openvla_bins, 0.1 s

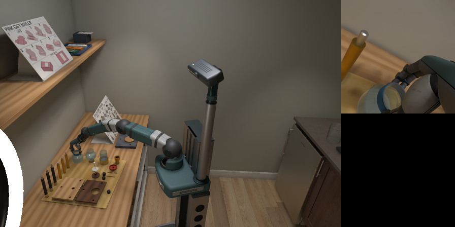R -706 290 1889, -4 88 47, -89 -24 38, 48, tips 15 12 125, 24 74 125, 7 75 125. Base. Camera 1252, 4 -88 -47

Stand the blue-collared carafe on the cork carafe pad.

128 128 128 128 128 128 88 128 128 128 128 128 128 128 128 128 128 128 128
